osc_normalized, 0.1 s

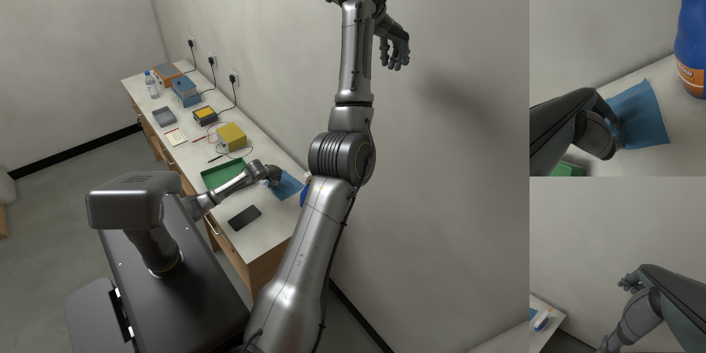R 699 121 1628, 0 0 -100, 100 0 0, 114, tips 18 -13 147, 25 124 148, 5 125 149, -15 125 145, -33 123 122. L 639 467 867, 2 2 -100, -93 -37 -3, 0, tips 18 -43 147, 19 -70 148, 8 -52 82, -12 -49 73, -25 -48 66. Camera 76 -340 2038, 35 57 -74, 83 -56 -3

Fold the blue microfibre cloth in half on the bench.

[0.000, 0.000, 0.000, 0.000, 0.000, 0.000, -1.00, 0.000, 0.000, 0.000, 0.000, 0.000, 0.000, 0.000, 0.000, 0.000, 0.000, 0.000, 0.000, 0.000, 0.000, 0.000, 0.000, 0.000, 0.000, 0.000, 0.000, 0.000, 0.95, 0.000, 0.000, 0.000, 0.000, 0.000, 0.000, 0.000, 0.000, 0.000, 0.000, 0.000, 0.007, -0.003, 0.005, 0.008]
